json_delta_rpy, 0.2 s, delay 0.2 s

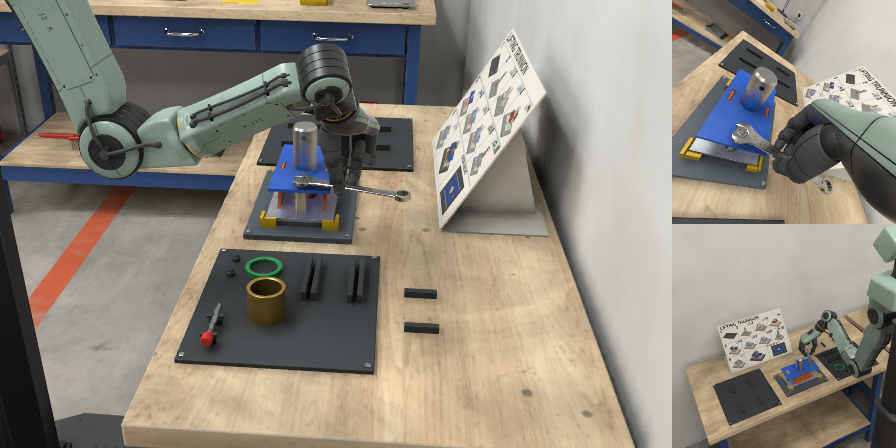R 545 111 954, 1 3 -100, 28 96 3, 12, tips 19 40 148, 30 71 150, 8 71 150, -13 52 67. Base. Camera 643 -1076 1512, -8 88 -47, 100 10 1

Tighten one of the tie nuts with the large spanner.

{"arm": {"position": {"x": -1.7, "y": -4.8, "z": 0.0}, "rotation": {"roll": 0.0, "pitch": 0.1, "yaw": -3.4}, "grip": 0.00}}
